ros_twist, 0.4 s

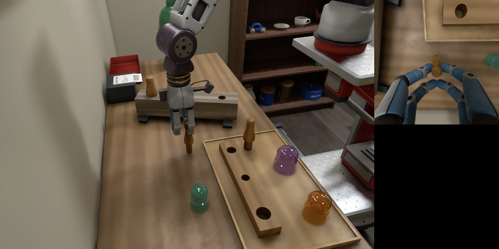R 799 170 99, 0 0 -100, 0 100 0, 12, tips 18 -13 147, 18 14 147, -18 6 143, -18 -6 143. Base. Camera 896 782 566, -15 -79 -59, -98 21 -5

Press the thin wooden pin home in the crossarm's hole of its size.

twist: {linear: {x: -0.008, y: -0.045, z: 0.091}, angular: {x: 0.00, y: 0.00, z: 0.00}}
gripper: {position: 0.000}
thumb: {thumb_x: 0.000, thumb_y: 0.000, thumb_z: 0.000}
index: {index_x: 0.000, index_y: 0.000, index_z: 0.000}
middle: {middle_x: 0.000, middle_y: 0.000, middle_z: 0.000}
ring: {ring_x: 0.000, ring_y: 0.000, ring_z: 0.000}
cmd_vel: {linear: {x: 0.000, y: 0.000}, angular: {z: 0.000}}
